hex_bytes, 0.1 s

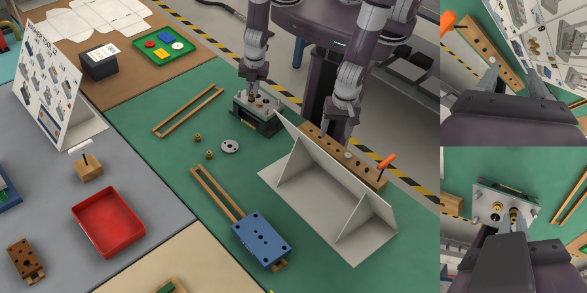R 113 992 1161, 0 100 -1, -97 0 25, 15. L 347 940 914, 0 100 0, -100 0 9, 60. Base. Camera 1974, 0 74 67, 100 0 0

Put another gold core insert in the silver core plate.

7FA805808800800800FEB8008008008008008005BE800800800
